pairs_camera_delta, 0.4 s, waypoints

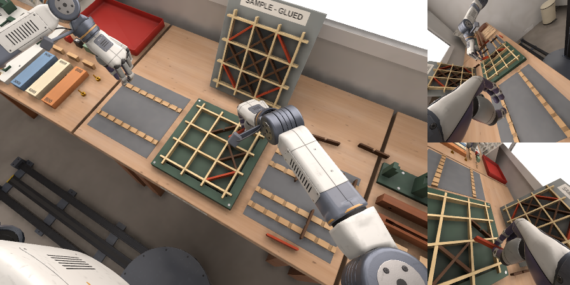R 94 -44 764, 2 39 92, -39 -84 37, 0, tips 15 38 124, 17 54 125, 7 44 66, -10 40 59, -20 39 54. L -284 -197 789, 6 45 89, -86 -43 27, 17, tips 15 -31 124, 24 -62 125, 6 -62 125, -10 -40 66, -21 -39 59. Camera 740, -5 -45 -89

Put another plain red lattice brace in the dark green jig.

R: position x=-82 y=-38 z=+25 rotation rx=+1.0 ry=+5.6 rz=+11.0 thumb thumb_x=+1 thumb_y=+9 thumb_z=-3 index index_x=+1 index_y=-10 index_z=-4 middle middle_x=+0 middle_y=+0 middle_z=+0 ring ring_x=+0 ring_y=+0 ring_z=+0 little little_x=+1 little_y=+0 little_z=+0 | L: position x=+0 y=+0 z=+0 grip=-1 thumb thumb_x=+0 thumb_y=+0 thumb_z=+0 index index_x=+0 index_y=+0 index_z=+0 middle middle_x=+0 middle_y=+0 middle_z=+0 little little_x=+0 little_y=+0 little_z=+0
